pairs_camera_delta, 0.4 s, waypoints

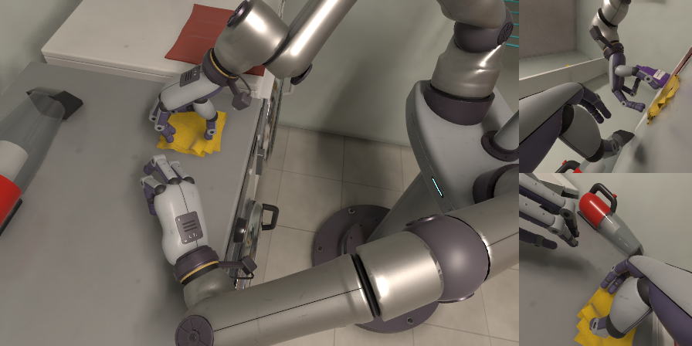R -138 -77 678, -7 56 83, -100 -1 -7, 56, tips 16 15 137, 26 88 138, 6 86 138, -11 31 88. L -171 21 585, -65 -31 70, -4 93 37, 40, tips 17 -23 137, 25 -80 138, 5 -80 138, -11 -31 88. Camera 574, 5 -56 -83

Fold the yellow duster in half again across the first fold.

R: position x=-4 y=+2 z=-1 grip=-1 thumb thumb_x=+0 thumb_y=+0 thumb_z=+0 index index_x=+0 index_y=-1 index_z=+0 middle middle_x=+0 middle_y=+0 middle_z=+0 ring ring_x=+0 ring_y=+0 ring_z=+1 | L: position x=+0 y=+0 z=+0 grip=+1 thumb thumb_x=+0 thumb_y=+1 thumb_z=-1 index index_x=+0 index_y=+0 index_z=+0 middle middle_x=+0 middle_y=+0 middle_z=+0 ring ring_x=+0 ring_y=+0 ring_z=+0
